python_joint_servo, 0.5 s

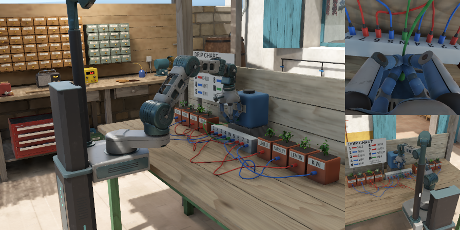R joints 37 -51 37 69 3 68 -41, 679 9 985, 10 0 -99, 62 78 7, 3, tips 0 -10 158, 12 0 158, 0 12 158, -12 0 159. Torso joints 594. Base. Camera -435 -1427 1466, 45 86 -24, 88 -48 -3
arm.servo_j([0.643, -0.883, 0.650, 1.213, 0.060, 1.178, -0.717])
arm.gripper.move(0.003)
arm.move_thumb(0.000, -0.010, 0.158)
arm.move_index(0.012, 0.000, 0.158)
arm.move_middle(0.000, 0.012, 0.158)
arm.move_ring(-0.012, 0.000, 0.159)
torso.move(0.594)
base.move(0.000, 0.000, 0.000)

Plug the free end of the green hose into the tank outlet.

arm.servo_j([0.632, -0.868, 0.667, 1.189, 0.070, 1.148, -0.730])
arm.gripper.move(0.000)
arm.move_thumb(0.000, 0.001, 0.152)
arm.move_index(-0.002, 0.000, 0.150)
arm.move_middle(0.000, -0.004, 0.150)
arm.move_ring(0.005, 0.000, 0.150)
